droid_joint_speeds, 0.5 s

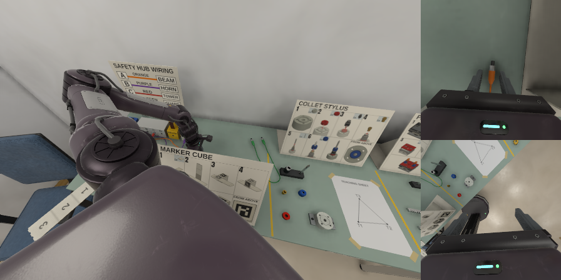R joints -16 145 26 94 -83 52 119, 459 -336 457, 0 0 -100, 0 -100 0, 110. L joints 80 92 -118 109 -43 -2 45, 334 400 24, 13 -20 -97, -84 -55 0, 38. Torso joints 841. Base. Head 49 52. Camera 105 58 685, 41 47 -79, 75 -66 0

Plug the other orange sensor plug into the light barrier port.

[-0.01, 0.00, 0.00, -0.01, 0.00, 0.00, 0.00, 0.00, -0.01, -0.03, -0.01, -0.03, 0.01, 0.01, 0.01, 1.00, 0.000, 0.000, 0.000, 0.000, 0.00, 0.00]
